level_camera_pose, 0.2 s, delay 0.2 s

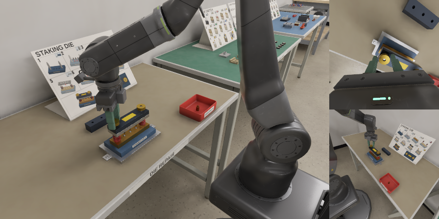R -160 420 578, 0 100 0, 12 0 99, 39. Base. Camera 544, 0 54 84, 100 0 0
R460605394500600500512500599039 B500500500

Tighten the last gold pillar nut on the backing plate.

R460605394501600500434500575039
